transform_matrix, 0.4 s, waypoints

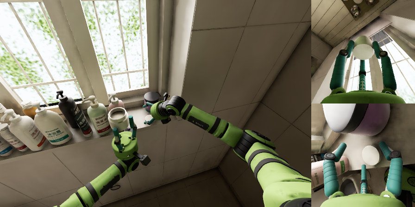R 629 -137 34, 62 34 -71, 11 -93 -35, 86. L 411 0 254, 0 0 100, 12 -99 0, 52. Camera 132 -24 550, 73 -22 -65, -29 -96 0
right matrix: 0.780 0.107 0.616 0.629 -0.141 -0.930 0.341 -0.137 0.609 -0.353 -0.710 0.034; gripper: 0.086
left matrix: -0.993 0.122 0.004 0.411 -0.122 -0.993 -0.003 0.000 0.004 -0.004 1.000 0.254; gripper: 0.052

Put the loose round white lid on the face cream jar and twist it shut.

right matrix: 0.779 0.107 0.618 0.632 -0.142 -0.930 0.339 -0.136 0.611 -0.352 -0.709 0.026; gripper: 0.048
left matrix: -0.993 0.122 0.003 0.410 -0.122 -0.993 -0.004 0.000 0.002 -0.004 1.000 0.254; gripper: 0.036
